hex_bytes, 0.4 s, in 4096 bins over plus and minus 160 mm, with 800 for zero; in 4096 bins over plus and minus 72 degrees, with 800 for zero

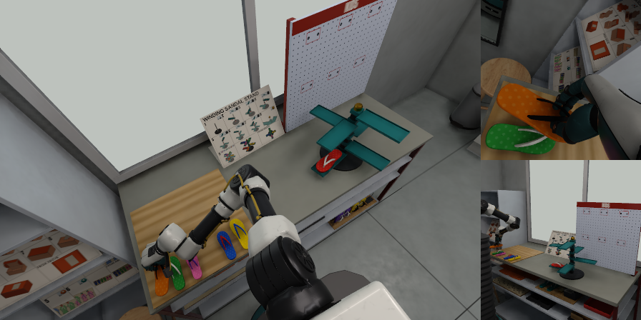R -426 911 213, -6 100 -5, -98 -7 -18, 13, tips 15 32 124, 23 61 126, 6 57 124, -10 42 56, -22 41 51. Base. Camera 1025, -10 79 60, 99 12 0

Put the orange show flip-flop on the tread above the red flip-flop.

7CA66E7957C07DA967FFF8008008008008008008008008007F48167FA800800800800800800
